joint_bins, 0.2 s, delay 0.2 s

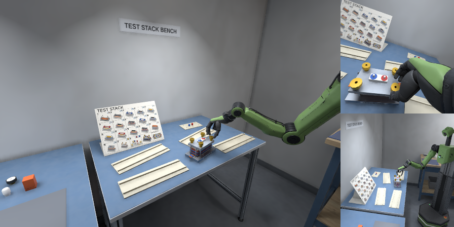R joints 17 16 100 -80 50, 585 -285 128, 20 19 -96, 72 -70 1, 36, tips 15 21 124, 24 72 125, 6 72 126, -10 40 66. Torso joints 790. Base. Camera 539 613 559, 32 -89 -32, -94 -34 1

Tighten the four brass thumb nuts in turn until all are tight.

136 117 121 132 76 95 128 128 128 128 128 128 128 128 128 128 128 128 128 128 128 128
